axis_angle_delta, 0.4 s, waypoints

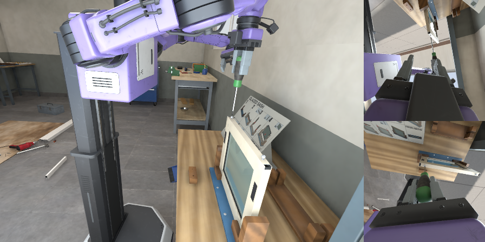R 465 -40 446, -1 1 -100, 48 -88 -1, 30. L 461 220 439, -12 -85 -52, 89 -32 33, 55. Base. Camera 353 -678 496, -11 92 -37, 99 13 5

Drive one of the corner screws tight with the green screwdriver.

right position: 0.0 0.0 0.0; rotation: 0.00 0.00 1.00 41.5; gripper: 0.0
left position: 0.0 0.0 0.0
base: 0.0 0.0 0.0
